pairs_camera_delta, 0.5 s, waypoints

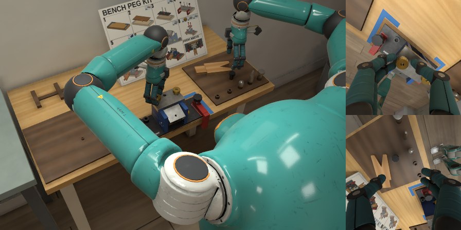R 226 -215 1246, -2 66 75, 17 74 -64, 76, tips 0 -47 146, 12 46 147, -12 46 147. L -54 -64 1120, -2 67 74, 40 -68 62, 30, tips 0 24 145, 12 -23 146, -12 -23 147. Base. Camera 934, 3 -66 -75

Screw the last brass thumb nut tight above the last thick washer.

R: position x=+0 y=+0 z=+0 grip=+1 thumb thumb_x=+0 thumb_y=+0 thumb_z=+0 index index_x=+0 index_y=+0 index_z=+0 | L: position x=-2 y=+0 z=+0 rotation rx=+1.7 ry=-41.8 rz=-46.8 grip=-1 thumb thumb_x=+0 thumb_y=+0 thumb_z=+0 index index_x=+0 index_y=+0 index_z=+0 middle middle_x=+0 middle_y=+0 middle_z=+0
